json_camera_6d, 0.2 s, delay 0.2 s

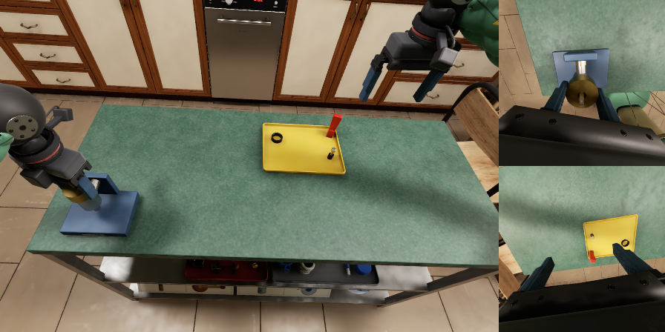R 300 -150 544, -5 58 81, -100 2 -7, 110. L -358 48 542, -5 58 81, 96 26 -13, 51. Camera 619, 5 -58 -81
{"right": {"position": [0.300, -0.150, 0.544], "rotation": [0.053, 0.812, -0.581, -0.997, 0.016, -0.069], "gripper": 0.110}, "left": {"position": [-0.358, 0.048, 0.542], "rotation": [0.288, -0.770, 0.569, 0.957, 0.259, -0.133], "gripper": 0.051}}

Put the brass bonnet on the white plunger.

{"right": {"position": [0.300, -0.150, 0.544], "rotation": [0.053, 0.812, -0.581, -0.998, 0.016, -0.069], "gripper": 0.110}, "left": {"position": [-0.358, 0.047, 0.541], "rotation": [0.242, -0.785, 0.570, 0.969, 0.224, -0.103], "gripper": 0.070}}
